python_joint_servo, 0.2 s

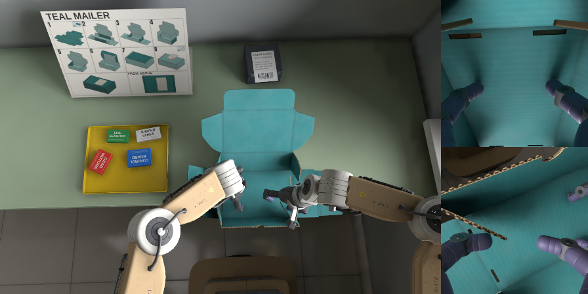R joints 98 17 -107 93 -60 9 101, 405 -87 874, 0 26 -97, 40 89 24, 46, tips 0 -31 130, 0 31 131. L joints 95 -5 -116 60 -57 21 -21, 453 26 839, -1 -20 -98, 100 -3 -1, 72, tips 0 44 146, 0 -44 146. Torso joints 481. Base. Camera 264 91 1930, 30 -1 -96, -4 -100 0
right.servo_j([1.712, 0.301, -1.864, 1.623, -1.047, 0.154, 1.758])
right.gripper.move(0.046)
right.move_thumb(0.000, -0.031, 0.130)
right.move_index(0.000, 0.031, 0.131)
left.servo_j([1.658, -0.087, -2.032, 1.040, -0.993, 0.368, -0.366])
left.gripper.move(0.072)
left.move_thumb(0.000, 0.044, 0.146)
left.move_index(0.000, -0.044, 0.146)
torso.move(0.481)
base.move(0.000, 0.000, 0.000)

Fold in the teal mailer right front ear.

right.servo_j([1.700, 0.264, -1.864, 1.652, -1.035, 0.112, 1.743])
right.move_thumb(0.000, -0.031, 0.129)
left.servo_j([1.641, -0.088, -2.037, 1.042, -0.980, 0.348, -0.364])
left.gripper.move(0.076)
left.move_thumb(0.000, 0.046, 0.146)
left.move_index(0.000, -0.046, 0.148)
